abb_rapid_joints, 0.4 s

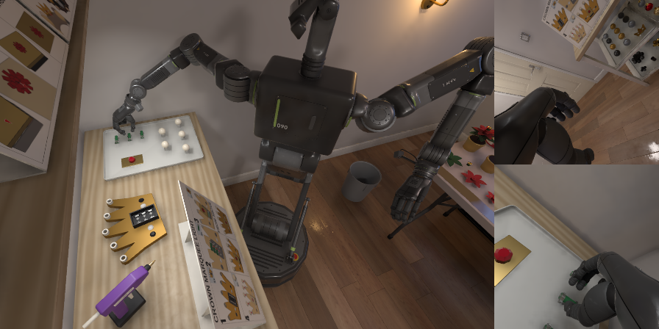R joints 92 130 -122 79 103 -23 -11, 41 -768 74, 0 1 -100, 69 -73 0, 24, tips 15 27 125, 24 66 126, 6 67 125, -10 40 67, -21 39 60. L joints 40 138 -114 139 57 25 -30, 113 433 163, 36 27 -89, -77 63 -11, 60, tips 15 -9 124, 21 -84 125, 4 -84 125, -12 -85 122, -27 -84 111. Torso joints 378. Base. Camera 720 31 896, -63 -18 -75, -33 94 5
T_ROB_R: MoveAbsJ [91.6,129.7,-122.4,79.4,103.4,-22.7,-11.1], vmax, fine, tool0;
T_ROB_R: g_MoveTo 23.9;
T_ROB_R: Set_thumb [15.0,27.3,124.5];
T_ROB_R: Set_index [23.8,65.9,125.6];
T_ROB_R: Set_middle [6.4,66.6,125.4];
T_ROB_R: Set_ring [-9.7,40.0,66.6];
T_ROB_R: Set_little [-20.8,39.2,59.7];
T_ROB_L: MoveAbsJ [40.5,137.8,-114.3,138.7,57.3,24.9,-30.3], vmax, fine, tool0;
T_ROB_L: g_MoveTo 60.1;
T_ROB_L: Set_thumb [15.3,-9.3,124.4];
T_ROB_L: Set_index [21.0,-84.5,125.4];
T_ROB_L: Set_middle [4.1,-84.2,125.1];
T_ROB_L: Set_ring [-12.4,-85.1,121.6];
T_ROB_L: Set_little [-26.6,-83.6,110.7];
Set_torso [377.9];
Set_base [0.0,0.0,0.0];

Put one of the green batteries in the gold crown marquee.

T_ROB_R: MoveAbsJ [97.5,127.0,-128.0,71.0,104.7,-21.8,-11.3], vmax, fine, tool0;
T_ROB_R: g_MoveTo 23.6;
T_ROB_R: Set_thumb [15.1,27.3,124.5];
T_ROB_R: Set_index [23.3,65.1,125.2];
T_ROB_R: Set_middle [6.4,66.7,125.4];
T_ROB_R: Set_ring [-9.8,40.1,66.1];
T_ROB_R: Set_little [-21.3,39.2,59.7];
T_ROB_L: MoveAbsJ [40.5,137.8,-114.4,138.7,57.3,25.0,-30.3], vmax, fine, tool0;
T_ROB_L: Set_thumb [15.4,-9.0,124.4];
T_ROB_L: Set_index [21.0,-84.1,125.6];
T_ROB_L: Set_middle [4.1,-84.0,124.8];
T_ROB_L: Set_ring [-12.4,-85.8,121.6];
T_ROB_L: Set_little [-27.5,-86.8,109.2];
